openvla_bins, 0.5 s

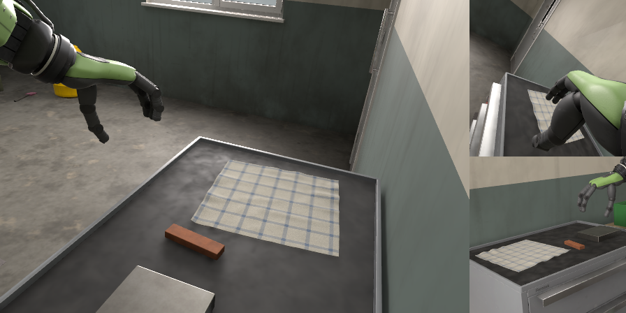R -178 -56 572, 16 78 61, 73 -51 45, 70, tips 15 5 124, 21 89 126, 4 91 125, -12 89 122. Camera 391, 8 -89 -46

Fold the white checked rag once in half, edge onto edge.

167 131 121 116 187 147 145 128 134 128 128 123 128 128 122 128 128 123 128
